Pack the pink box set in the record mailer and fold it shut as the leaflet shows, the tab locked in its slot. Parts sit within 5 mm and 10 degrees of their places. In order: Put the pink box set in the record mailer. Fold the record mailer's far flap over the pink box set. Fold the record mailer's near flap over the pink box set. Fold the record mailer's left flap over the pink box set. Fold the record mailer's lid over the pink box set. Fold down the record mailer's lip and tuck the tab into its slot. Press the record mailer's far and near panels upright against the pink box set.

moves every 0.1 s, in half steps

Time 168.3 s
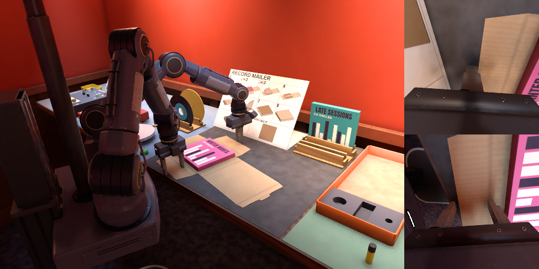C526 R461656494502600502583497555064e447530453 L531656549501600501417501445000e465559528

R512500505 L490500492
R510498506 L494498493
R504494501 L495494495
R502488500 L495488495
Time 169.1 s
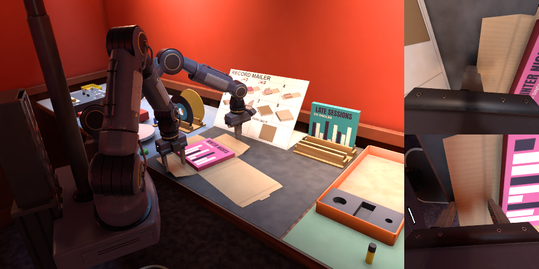C526 R463652494504600503583495555063e447528451 L530652548501600501417501445000e463556527

hold
hold
L497498497
hold
R502494501 L497494495
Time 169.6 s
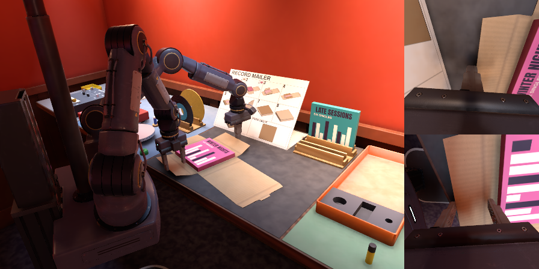C526 R463651495504600503583495555063e446528450 L530651548501600501417501445000e463555527

R505492503 L494490493
R507486504 L492484494
R507484504 L492484492
R507486504 L492488494
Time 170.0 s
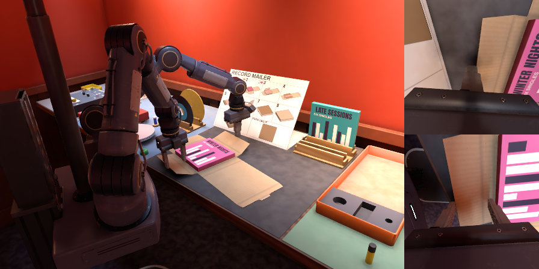C526 R464649495504600503583496555064e447527449 L529648547501600501417501445000e462553526

R505492503
hold
hold
R507488504 L492490494
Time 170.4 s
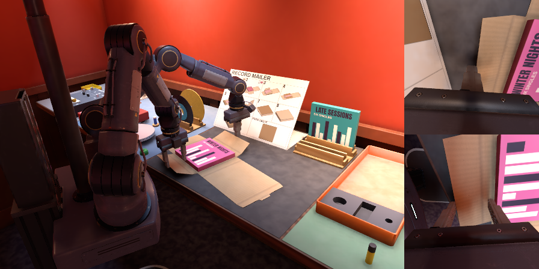C526 R464648495503600503583496555064e447527449 L529648547501600501417501445000e462553526

R510480506 L488480491
R515470511 L482472486
R519468512 L480470484
R522468515 L477470483
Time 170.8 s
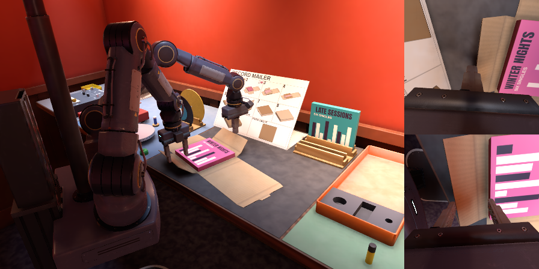C526 R467643497503600503583496555064e447525446 L526643546501600501417501445000e459549525

R522472515 L475474481
R519480512 L480482484
R514488509 L485490487
R509494504 L489496490
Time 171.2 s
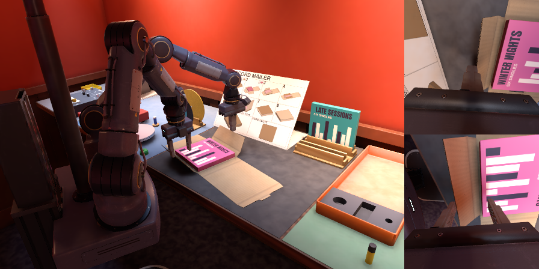C526 R470639499504600503583496555063e448525445 L523639544501600501417501445000e456544524

hold
hold
hold
R489498490504500493540 L504502501
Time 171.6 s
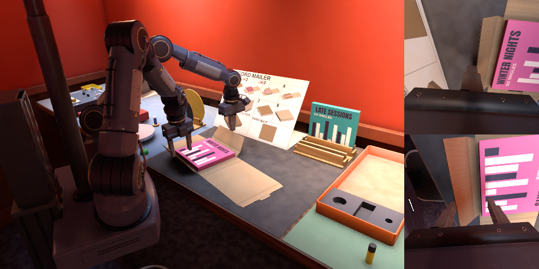C526 R470639499504600503583495555063e449525445 L523639544501600501417501445000e455544524

R479498482509500486540 L516504508
R470512478511500485540 L525514517
R473532480508500490540 L529526518
R485550487500500500540 L529546520
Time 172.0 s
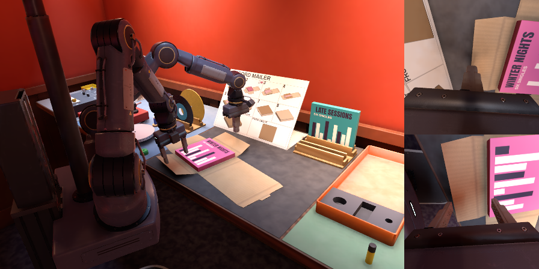C526 R465644495512599509582485555085e441524444 L529643547500600500417500445000e460550526

R500552498494500508532e532524542 L526556516500500500500
R510536506493500512500 L514554509
R510518506493500512500 L502540500500500500500
R505508505496500509500 L492524492497500505500
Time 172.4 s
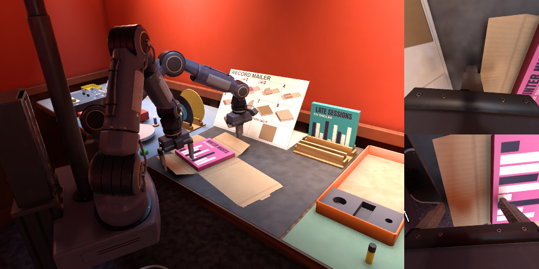C526 R466650497505600503583494555110e448528450 L531653549499600500417499445000e465558527

R500508500497500505500 L487510489493500512500
R500508498497500503500 L483496488488500517500
R500508498 L483480488486500518500
R500510498499500502500 L478462487483498516500
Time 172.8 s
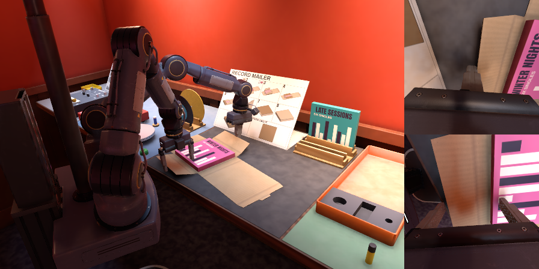C526 R467651497503600502583496555109e450529452 L528652547488599491417486445000e467562528

R500514498 L476450485483498514500
R500514498497500505500 L471448480481498509500
L466452479482498502500
L459460475483496496500
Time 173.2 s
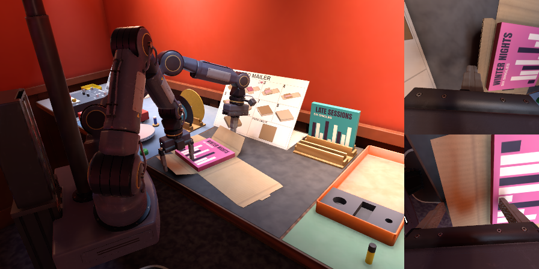C526 R467651497504600503583496555108e450529452 L522642543484596479419475446000e463559531

L454468470484496492500
L451476466485496489500
L451482466489496486500
L451492468490496484500e437450519
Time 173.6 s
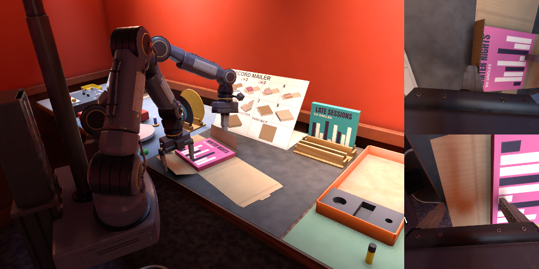C526 R467651497504600503583495555108e450529452 L513638536494595469419477446000e452546534

L453502468490496482500
L454512470490496482500
L456520471489496480500
L463526476491498481500
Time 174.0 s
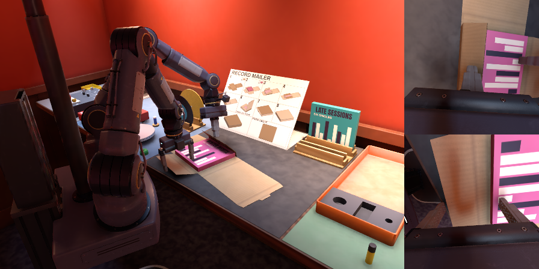C526 R467651497504600503584495555108e450529452 L504641531509592462418485445000e440539538

L468530479494498483500
L475530483497500486500
L483528488500500490500
L490524492503500493500
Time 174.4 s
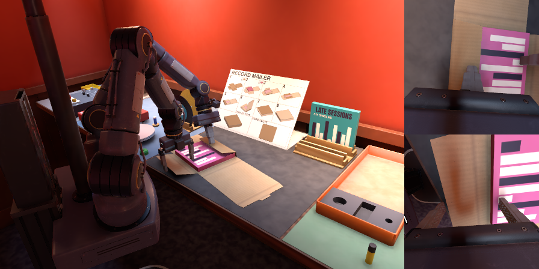C526 R467651497504600503584495555108e450529452 L500647528518590461417493445000e435538541

L495520495503500495500
L502514500
L509512504501500498500
L517510510
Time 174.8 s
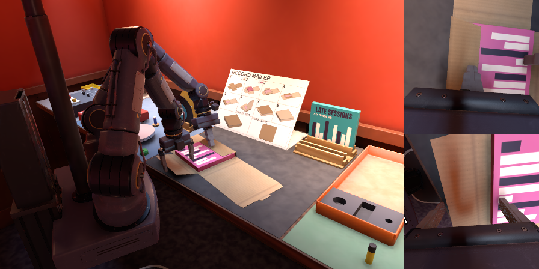C526 R466651497504600503584495555109e450529452 L500649528520590462417495445000e436539542

L522512513
L517512510
hold
L505512503
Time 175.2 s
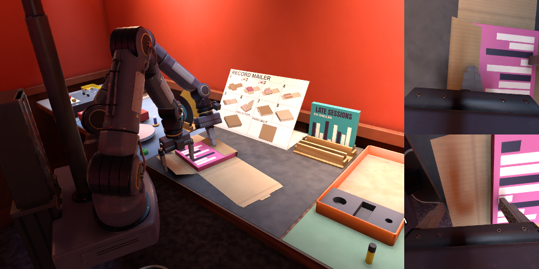C526 R467651497504600503584495555109e450529452 L502649530520590462417495445000e437540543

hold
R500512498497498505500
R500502498505498495500
R499494496512498483500
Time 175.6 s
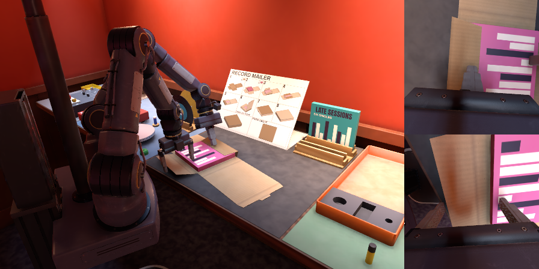C526 R467651497508600506583490555110e448529452 L502649530520590462417495445000e437540543

R497490497515500478500
R498492499517500475500
R504496501517500475500
R507496504515500478500
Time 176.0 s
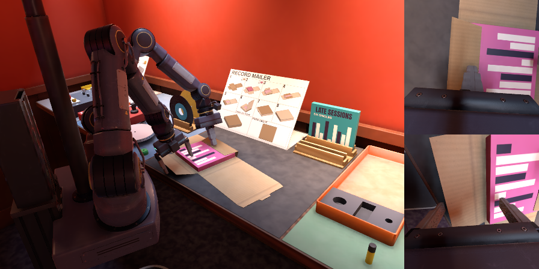C526 R467650497525595517579470553110e434528451 L502649530520590462417495445000e437540543

R512486507510500483500
R514472507508500490500
R516454508507498496500
R519444510510498500500
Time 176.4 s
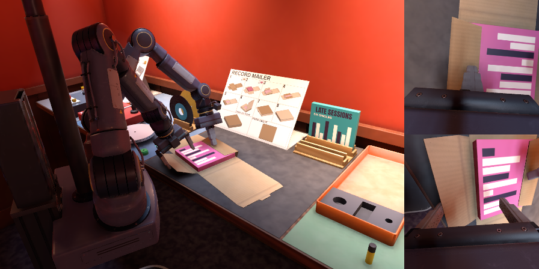C526 R470643499530592523577462551110e427526447 L502649530520590462417495445000e437540543

R524446515511496502500
R531452519512494505500
R539462526511494510500
R546472530511494514500
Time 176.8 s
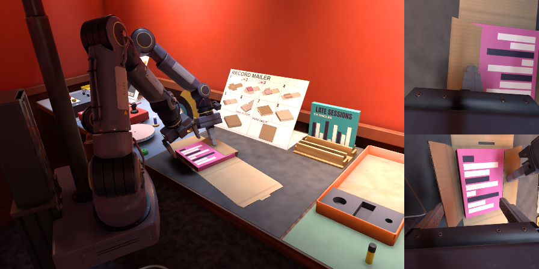C526 R477634503525592531577462551110e437522440 L502649530520590462417495445000e437540543

R549482532510492516500
R551488531510492518500
R551498531509494520500
R551508531509494522500
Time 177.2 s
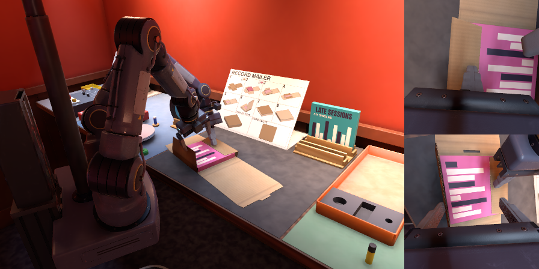C526 R487633510511592538579469552110e458523436 L503649530520590462417495445000e437540543

R544520531509494522500e612538496
R542530529509494522500e608546497
R537536524507496521500e595550502
R531540519507496519500
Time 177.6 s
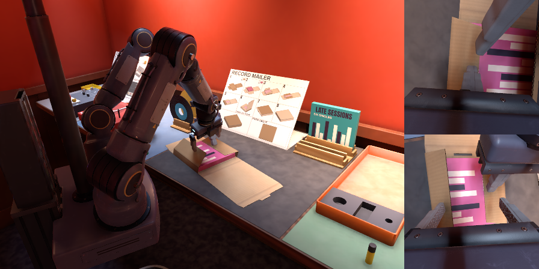C526 R495639515495590543582479554110e479531436 L503649530520590462417495445000e437540543

R522538515504498516500
R515536511500498510500
R508530508499498506500
R503524503499500504500
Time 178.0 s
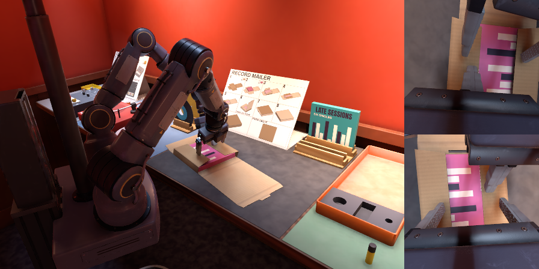C526 R498645517487590543582486555110e489539437 L503649530520590462417495445000e437540543

R498516499
R490514494499500502500
R483512490
R478512487499500502500 L500508500
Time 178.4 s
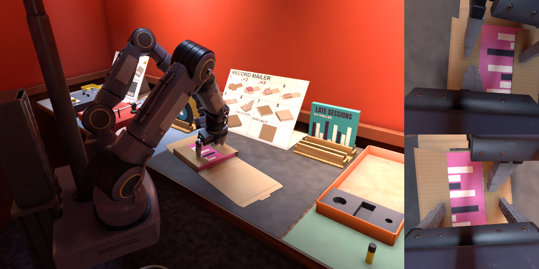C526 R497647517486590542583487555108e490540438 L503649530520590462417495445000e437540543

R481514488497500505500 L497496503
R486516493494500508500 L492482510
R491516496494500508500 L474468522505500503500
R493514496494500508500 L455460535510500506500
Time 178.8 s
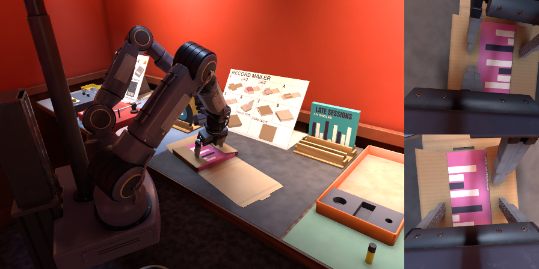C526 R496648516480590539583494555108e491541438 L499645533519591464417495445000e434538542

R493514496494500508500 L433470545516500508500
R493514497494500508500 L415484551521500511500
L409490557526502512500
L407492557526502512500
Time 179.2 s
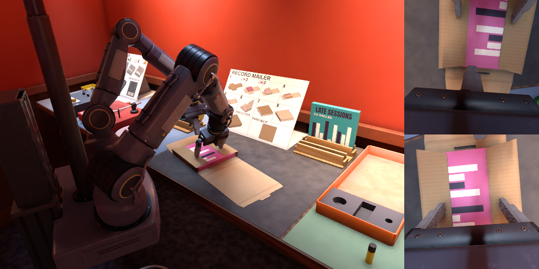C526 R496649516476590536583500555109e492543440 L483641544512597478417498444000e425530538

L409500557524502513500
L410508561524500513500
L419520558522500513500
L426528552519500512500
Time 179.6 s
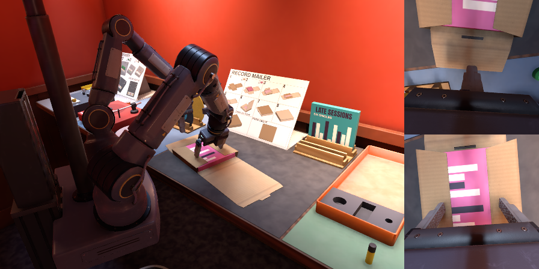C526 R496649516476590536583500555109e492543440 L465644557503600494417499445000e418526535

L446526540516500508500
L465518527511500504500
L482508512
L493502504502500501500
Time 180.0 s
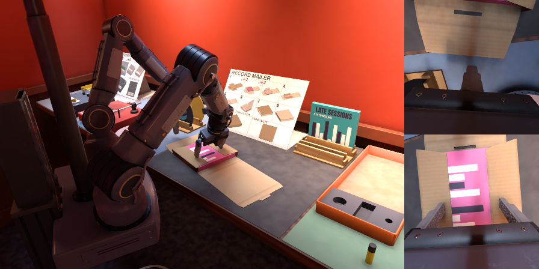C526 R496649516476590536583500555109e492543440 L459647562501600500417501445000e418526536

hold
hold
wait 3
L500500500
hold
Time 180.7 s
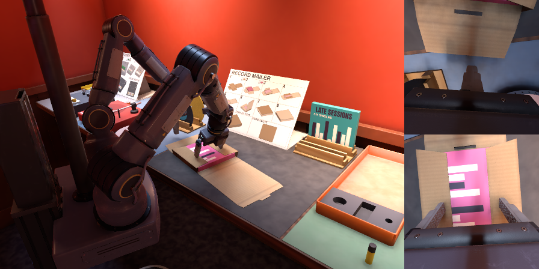C526 R496649516476590536583500555109e492543440 L459648562500600500417500444000e419526535

hold
L500498498
hold
L500508498
L499526496
L501536494498500500500
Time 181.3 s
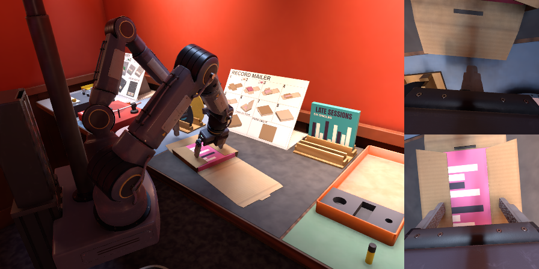C526 R496649516476590536583500555109e492543440 L459651561500600500417500444000e421527536

L501530494
L501518496
L501512496
L501510496
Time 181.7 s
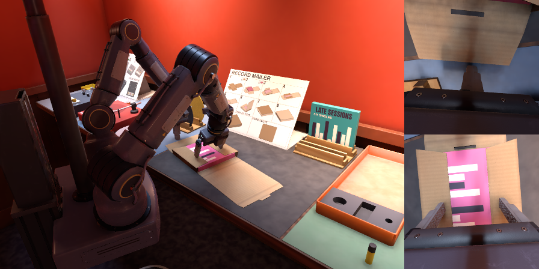C526 R496649516476590536583500555109e492543440 L460655561500600499417500444000e424530538

L501508494
L502506491
L507502488
L509502486e504502501
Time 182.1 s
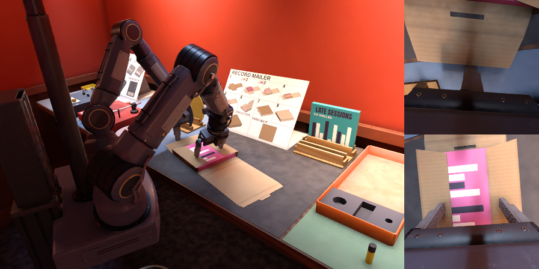C526 R496649516476590536583500555109e492543440 L460656560500600500417500444000e426530538

L505500488e500502502
L504496491e496500501
L504490493
L504482491495500495500
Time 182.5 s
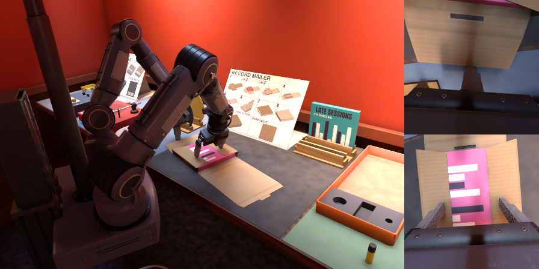C526 R496649516477591535583500555109e492543440 L460655559500600500417500444000e425530538

L506478490485500489500
L507474486475500483500
L508472484468502479500
L512468481468502477500
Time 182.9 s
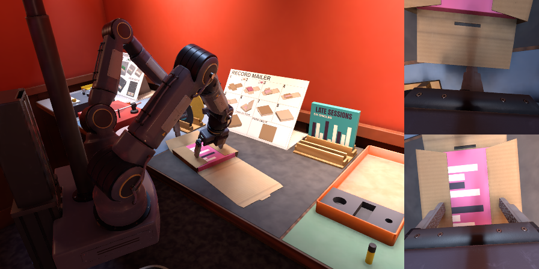C526 R496649516477591535583500555109e492543440 L461650558511598483417500445000e416530542

L513464476468500479500
L519460469474498477500
L527458459479496472500
L533464449484494469500
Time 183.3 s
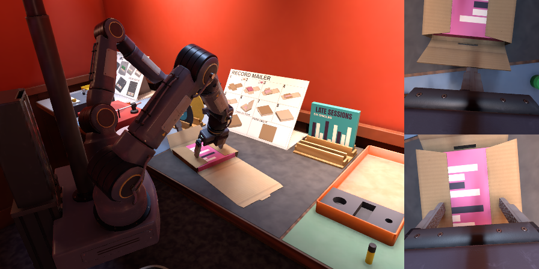C526 R496649516476590535583500555109e492543439 L466642551528590467418504443000e408529544

L536474444486492468500
L533486447489490472500
L532494451492488473500
L528504454492488475500
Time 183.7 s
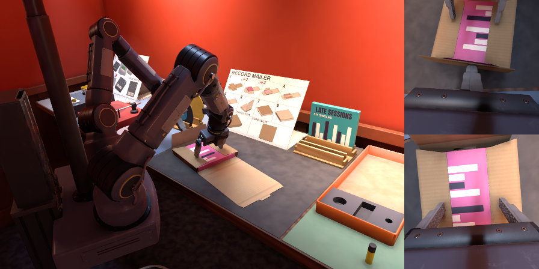C526 R496649516476590536583500555109e492543440 L473640541547580464425516436000e403529544

L527512459492488475500
L521514466493488477500
L516516474495488479500
L509516479491490480500
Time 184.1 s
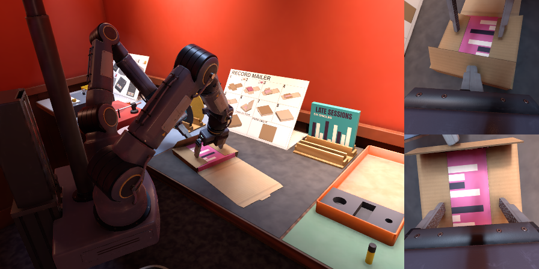C526 R496649516476590535583500555109e492543440 L477643535562570465433524429000e400534552

L506514482481496482500e475556557
L505512486477500483500e480556554
L504510489478502485500
L504510489483500490500
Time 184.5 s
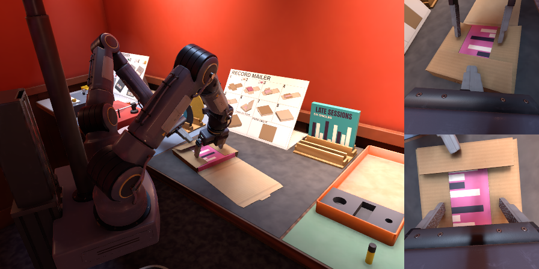C526 R496649516477591535583500555109e492543440 L478645534570557457437521425000e395545562

L502512491
L501512494
L499510496
L500510498
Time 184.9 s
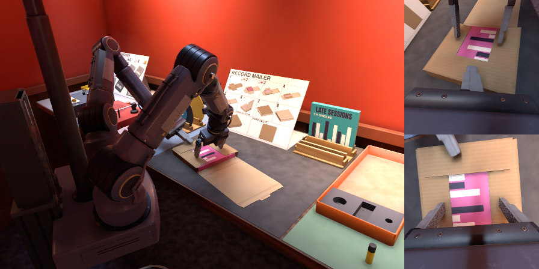C526 R496649516477591535583500555109e492543440 L478646533571555456438520425000e395548564

hold
hold
R499496494
R503480485500500500488
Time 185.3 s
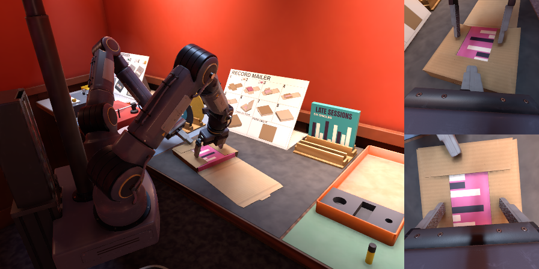C526 R496648515476591535583500555110e492543439 L478646533571554455437520425000e395549565

R517466467500500498500
R533460449497500495468
R548474425492500494500
R557488410488500493460
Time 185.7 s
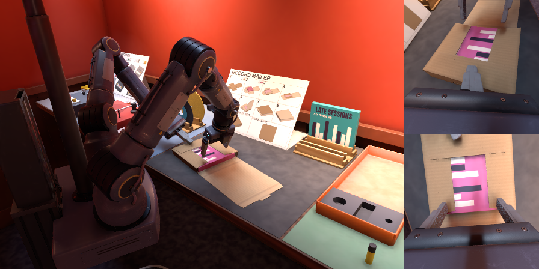C526 R503642503480592532583499555092e491537432 L478646533571554455437520425000e395549565

R561498403486500493460
R563498403486500491460
R563498401486500491468
R563498401486500491463e502490458
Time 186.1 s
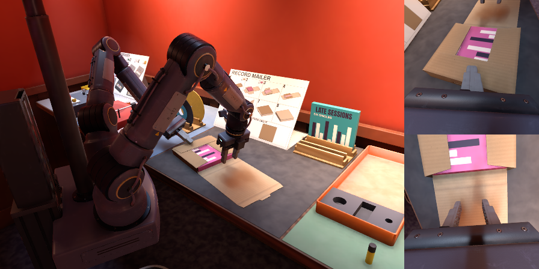C526 R516642483485596523583500555034e490534423 L478646533571554455437520425000e395549565

R563498401488500491500
R561498403488500491481
R562500405486500491500
R560506408486500491494
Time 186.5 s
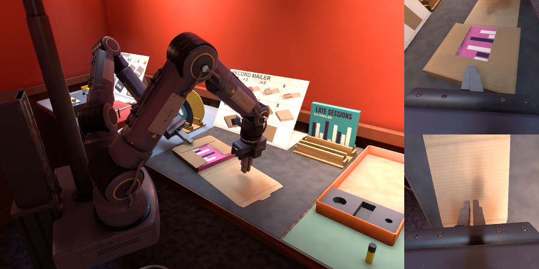C526 R529642464491599513583500555000e491533416 L478646533571554455437520425000e395548565

R559512410486500491500
R555516413486500491500
R553520420488500491500
R547520429488500491500
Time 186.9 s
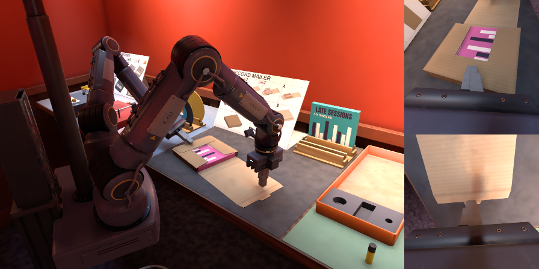C526 R540646447497600505583500555000e493534413 L478646533571554455437520425000e395548565

R535516447490500492500
R523510466
R510504483498500499500
hold
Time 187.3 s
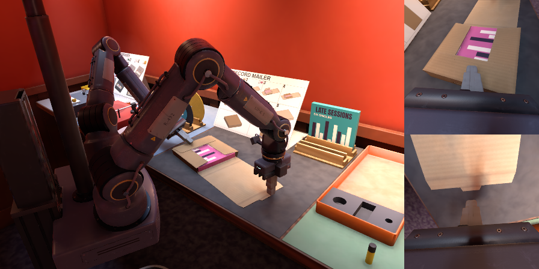C526 R544648440500600501583500555000e495535412 L478646533571554455437520425000e395548565

hold
hold
R498520500500500498500
R499536502500498498500
R497538503
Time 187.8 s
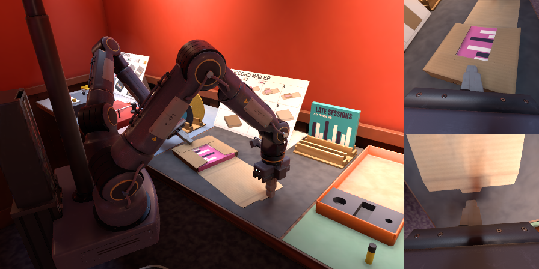C526 R544651441500600500583500556000e496537414 L478646533571554455438520425000e395548565

R497524503
R496516501
R496510501
R497510503
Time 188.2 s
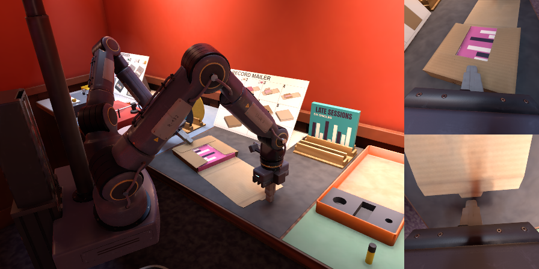C526 R544655441500600500583500556000e498539415 L478646533571554455437520425000e395548565

R497508505
R495504505
R492504510
hold
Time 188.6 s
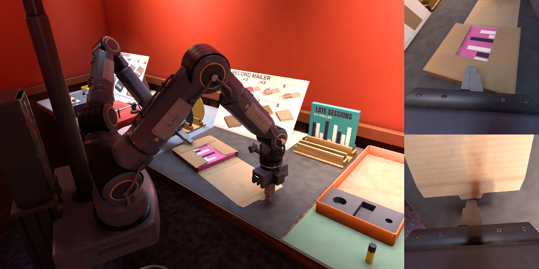C526 R543656442501600500583500556000e498539416 L478646533571554455438520425000e395548565

R494500508
R495494505
R495484505
R495470505
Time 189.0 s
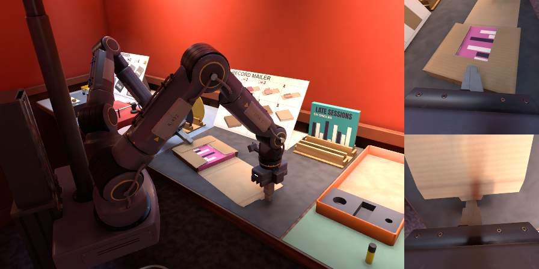C526 R543655442501600499583500556000e497538416 L478646533571554455437520425000e395548565

R493462506
R492450508505500503500
R491438512508500506500e480478468
R488428517512500509500
